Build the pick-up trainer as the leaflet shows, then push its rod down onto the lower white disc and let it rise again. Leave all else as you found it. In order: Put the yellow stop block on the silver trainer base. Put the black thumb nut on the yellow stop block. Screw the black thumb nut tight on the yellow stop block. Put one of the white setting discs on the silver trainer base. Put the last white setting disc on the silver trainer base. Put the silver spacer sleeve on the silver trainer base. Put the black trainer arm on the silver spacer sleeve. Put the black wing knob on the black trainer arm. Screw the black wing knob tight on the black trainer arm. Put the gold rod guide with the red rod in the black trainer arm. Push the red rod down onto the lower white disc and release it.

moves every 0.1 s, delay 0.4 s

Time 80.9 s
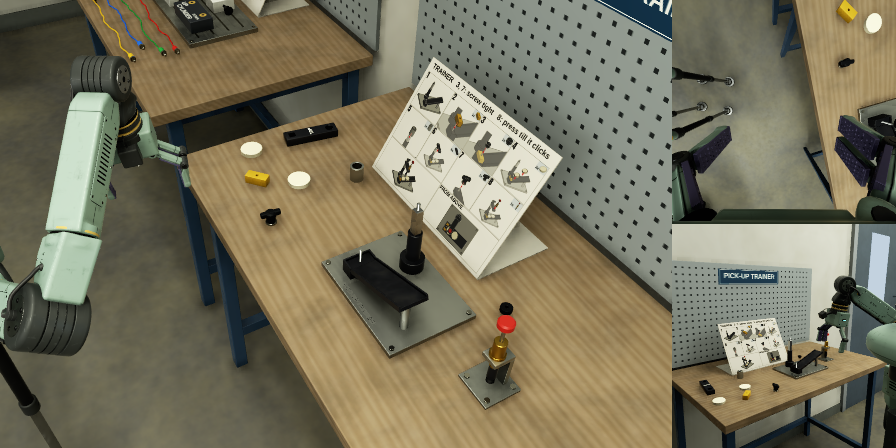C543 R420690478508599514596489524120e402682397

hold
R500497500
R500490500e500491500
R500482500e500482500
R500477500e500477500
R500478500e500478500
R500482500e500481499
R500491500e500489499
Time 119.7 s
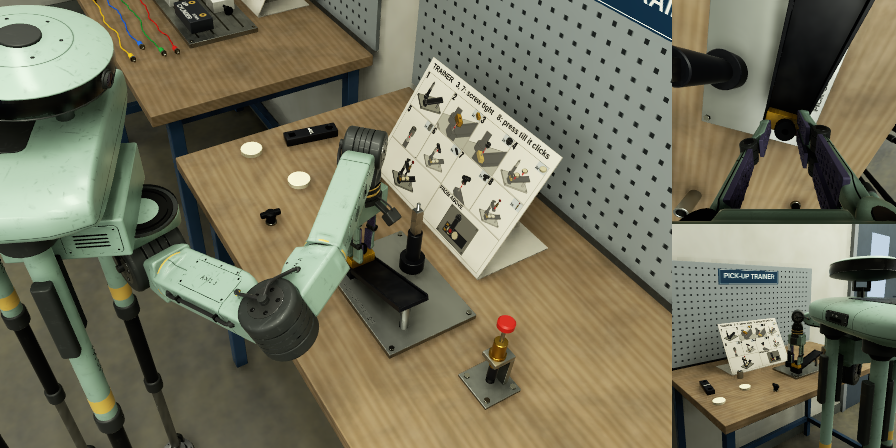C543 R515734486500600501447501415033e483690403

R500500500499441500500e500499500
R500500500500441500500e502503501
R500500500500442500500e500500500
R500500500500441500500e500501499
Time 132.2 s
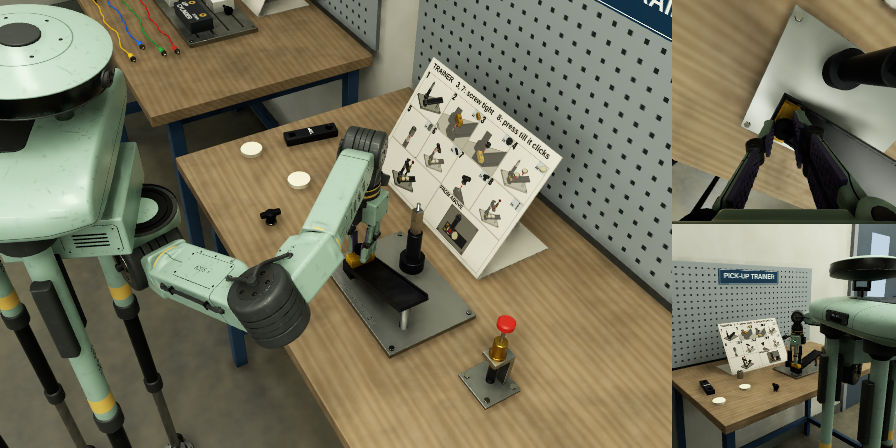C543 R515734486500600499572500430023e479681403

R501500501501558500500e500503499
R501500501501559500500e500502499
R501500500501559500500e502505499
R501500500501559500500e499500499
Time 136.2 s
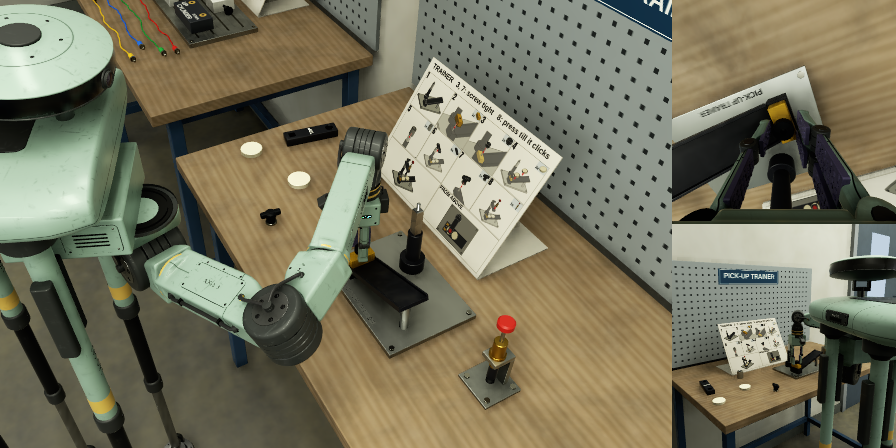C543 R515734486500600500465500594033e483691403

R500500501500485499500
hold
R500500500499500500482
hold
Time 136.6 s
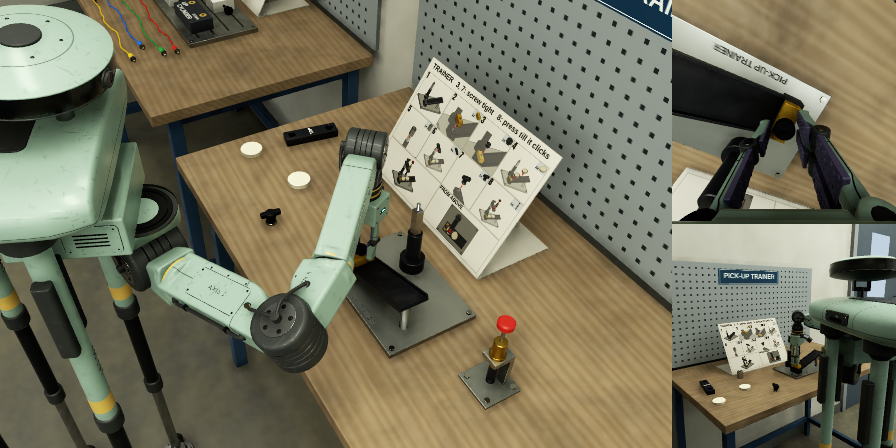C543 R516735486500600501413500549033e486699404

hold
hold
hold
hold
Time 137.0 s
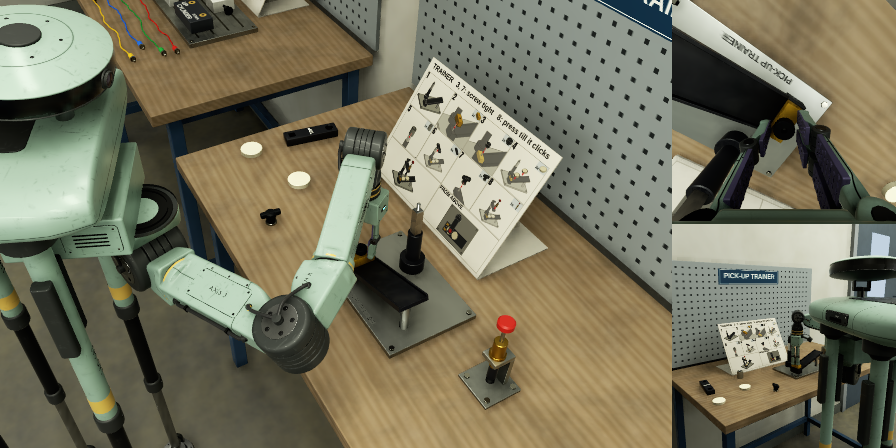C543 R515735486500600500411500546029e486698404

hold
hold
hold
hold
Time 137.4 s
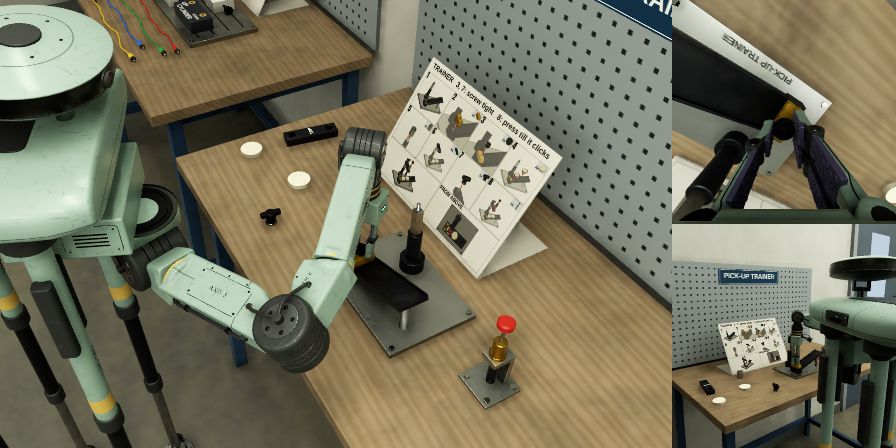C543 R515735486500600500411500546023e486698404

R500500500500522500500e492480497
R500500500500544500500e485464495
R500500500500554500500
R500500500500554500500
R500500500500554500500e494486500
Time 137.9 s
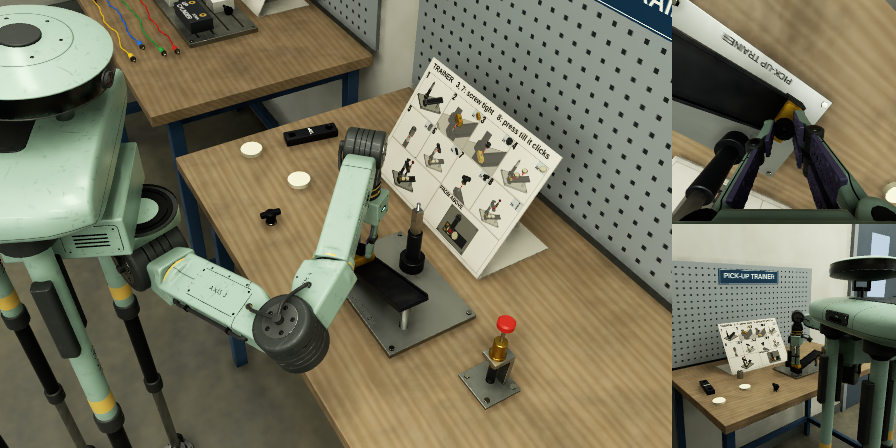C543 R515735486500600500413500549023e485696404

R500500501501554501500
R500500501501555501500
R500500501501555500500e495490501
R500500501501555500500e500502499
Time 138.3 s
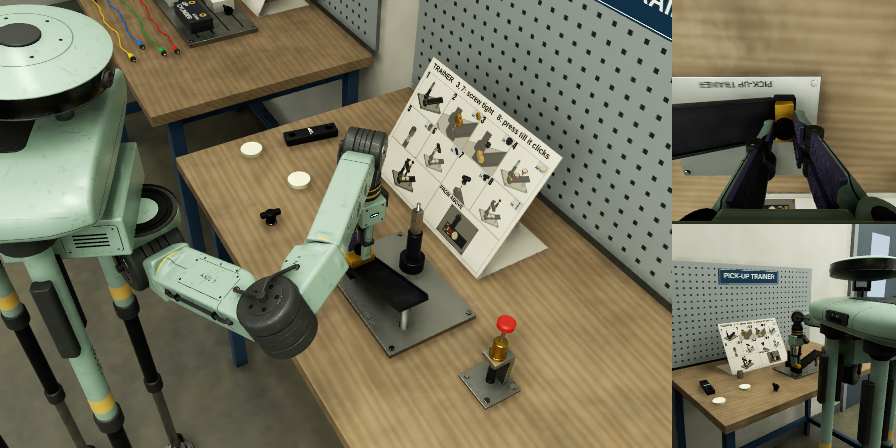C543 R516735486500600500470500595023e481685403

R500500501501554500500e501503499
R500500502501554500500e502504500
R500500502501554500500e500501500
R500500502501555500500e501503500
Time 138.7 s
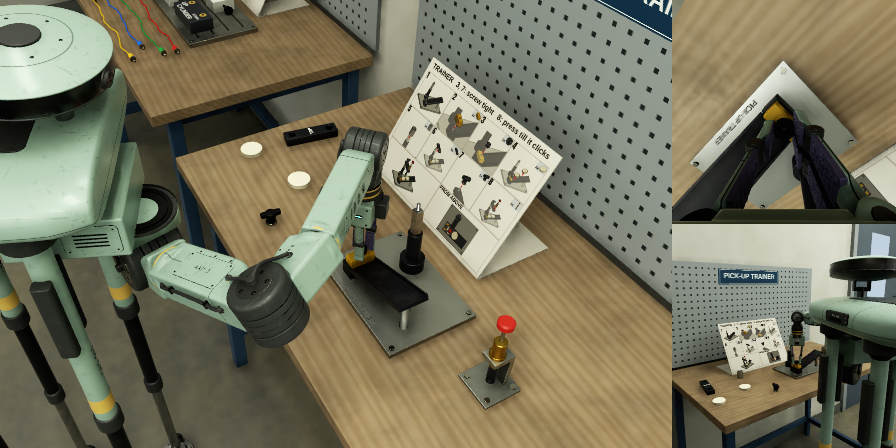C543 R515735486500600500546500589023e479681403

R501500502501555500500e500500500
R501500502501555500500e502503500
R501500502501554500500e501501500
R501500502501555500500e501502500
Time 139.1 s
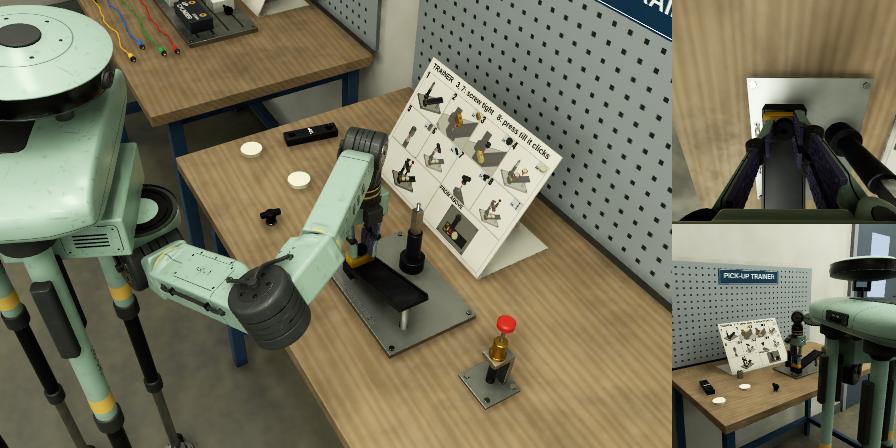C543 R515735485500600499595500531023e479681403

R501500502501555500500e498497500
R501500501501555500500e500501500
R501500500500552500500e499499499
R500500500500535500500
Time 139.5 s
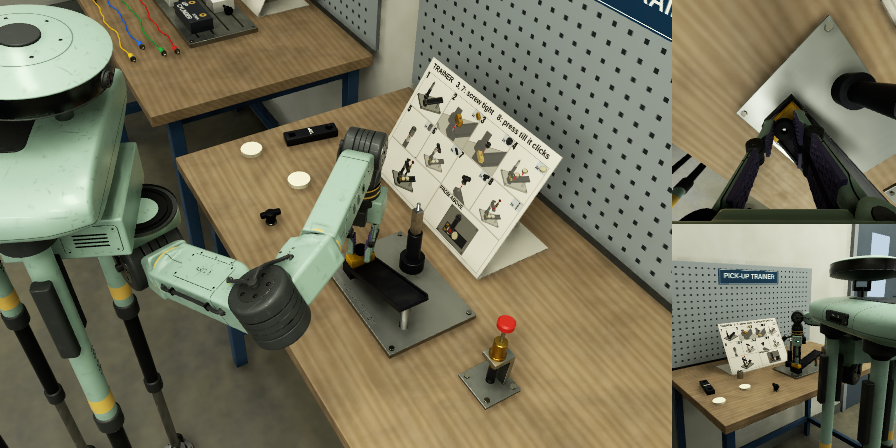C543 R515735486500600500590500455023e480682403

R500500501500515500500
hold
hold
R500500500500501500514
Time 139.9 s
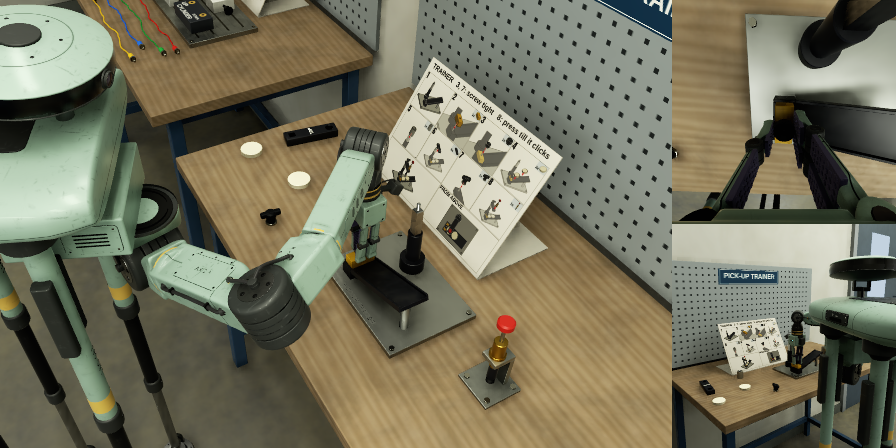C543 R515735486500600500538500407023e479681403

R500500500500501500511
hold
hold
hold
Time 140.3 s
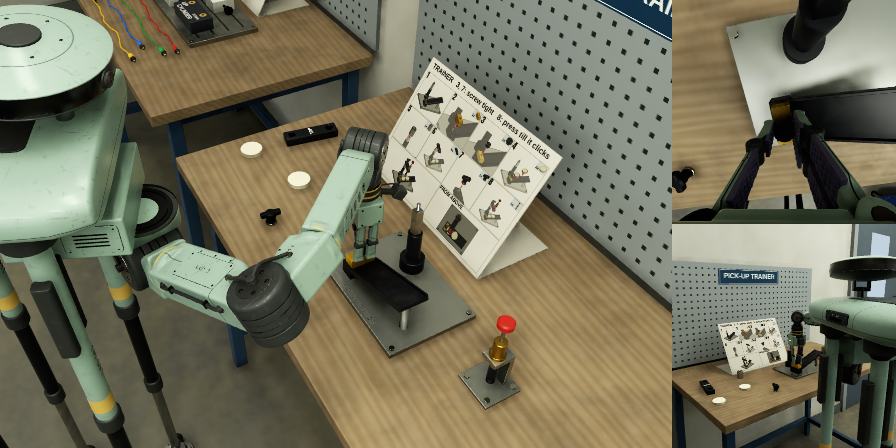C543 R516735486500600500532500405023e479680403

hold
R499493501
R498485504500499499500
R494476512501498498500e503495507
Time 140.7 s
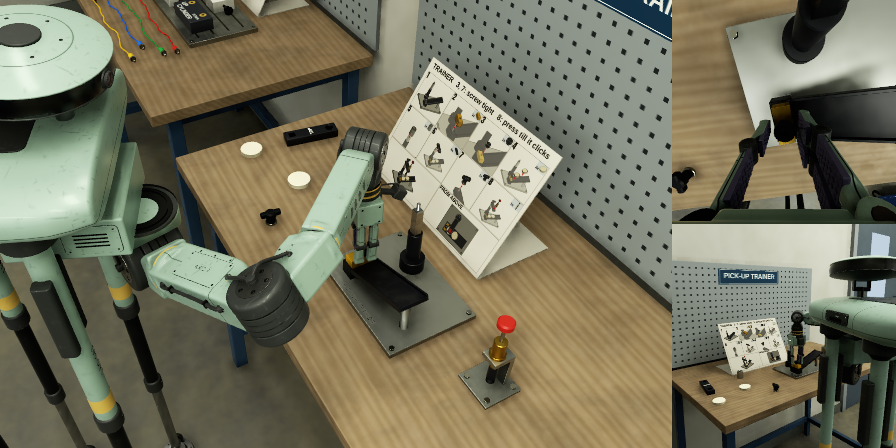C543 R515735486500600500531500405034e479680403

R490473522502497497540e511502511
R484478535502496495540e516499519
R480487544502494494540e518494526
R477494549502494494539e524502531
R476498551503494494500e525503535
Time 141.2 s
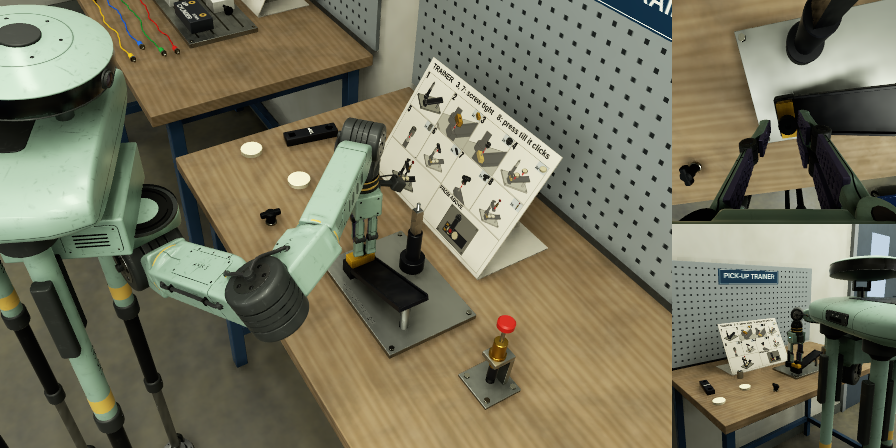C543 R514728489502600501533500406034e480679406

R476502551503494494500e522500537
R476504551503494494500e523503541
R476506551504494494500e522505544
R477508551504494494500e518502544
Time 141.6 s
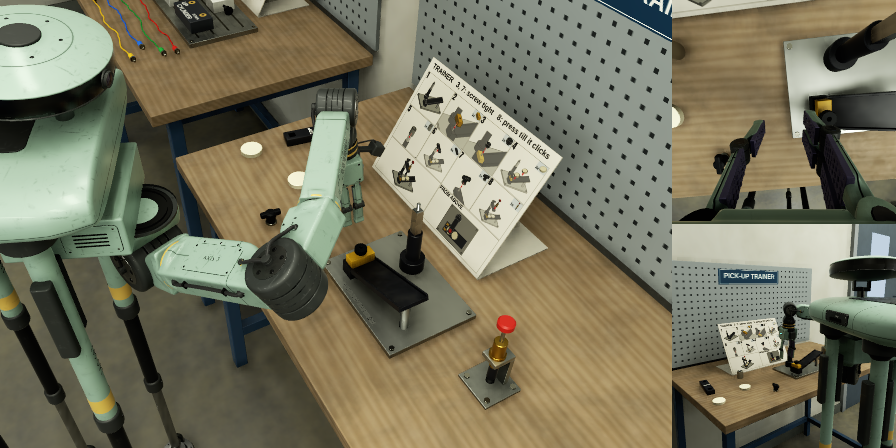C543 R505722507510599504540500408057e490679419

R476509551504494494500e518508549
R476510550505495494500e515509549
R478515548505495494500e509504547
R478518546504494494500e505500543
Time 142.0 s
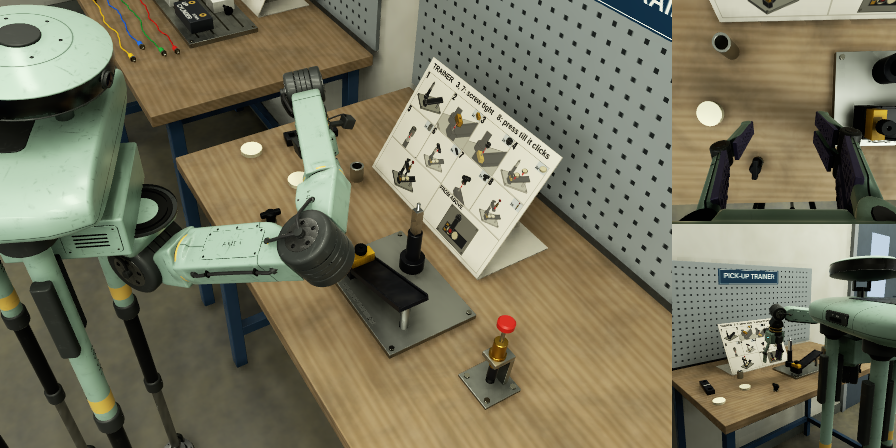C543 R496724529519598510548500412076e498679437

R482522539504494495500
R487524530504496496500
R493521517503498497500
R496514507
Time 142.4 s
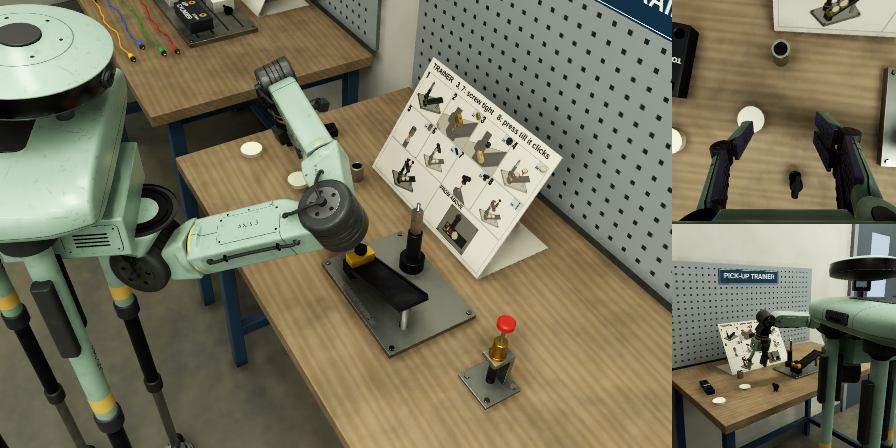C543 R486730549526595517555500416076e502681457

R499507502501499500500
hold
R501501499
hold
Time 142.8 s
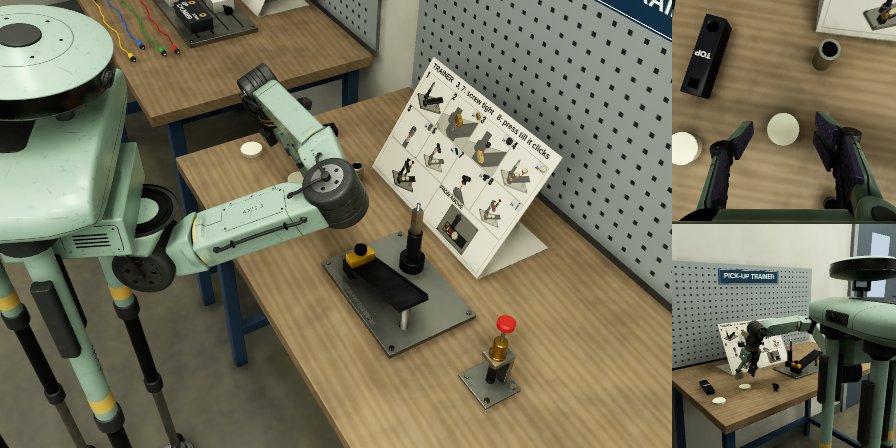C543 R481738560530593521559500419076e503682466

hold
hold
R500505499500500500497
R500511498500500500490
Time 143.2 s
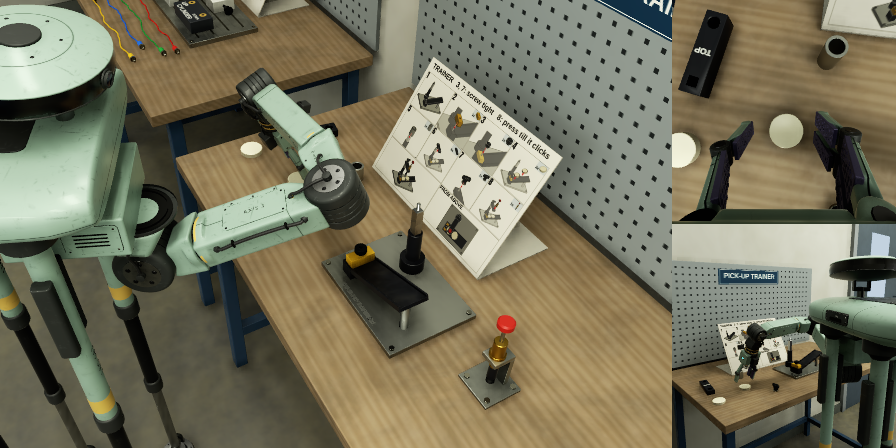C543 R480740560530593522559500419076e503683466

R500517497
R500519497
R500515498
R500509499
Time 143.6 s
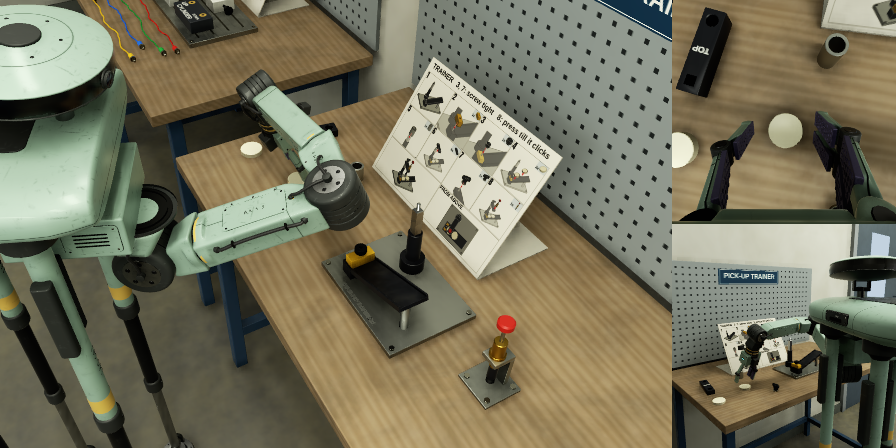C543 R481742560530593522559500420070e503684465

R500504500
hold
hold
R500500500500500500478
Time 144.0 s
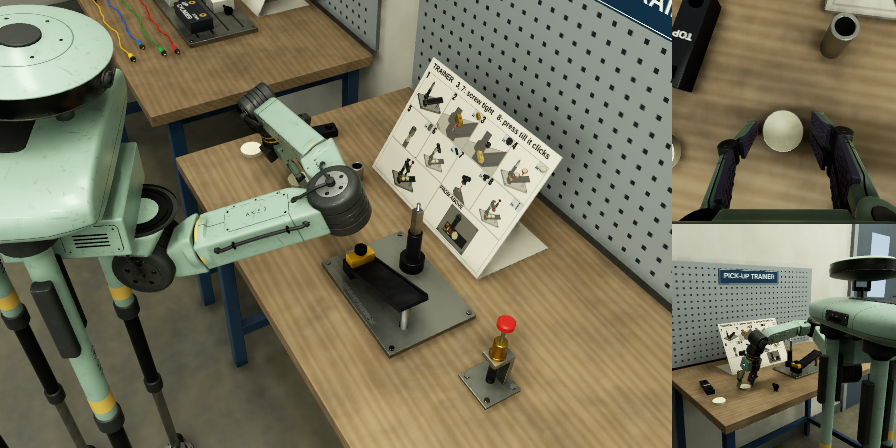C543 R481748559530593522559500419066e504686465

hold
hold
hold
hold
hold
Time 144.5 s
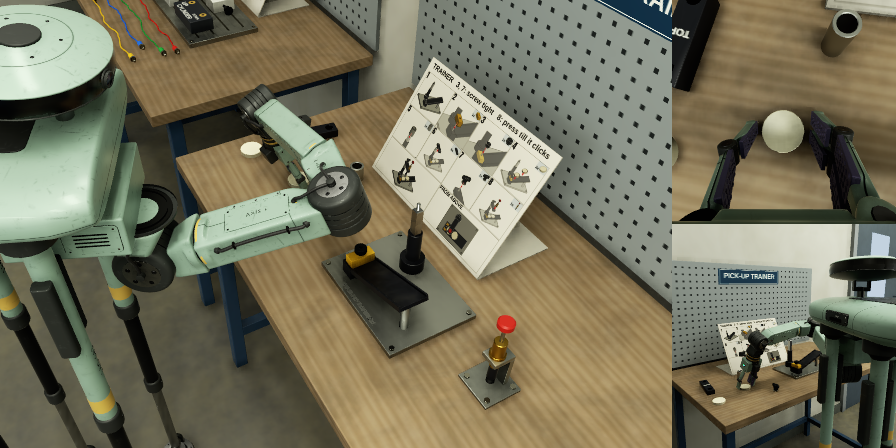C543 R481748559530593522559500419064e504686465

hold
hold
hold
hold
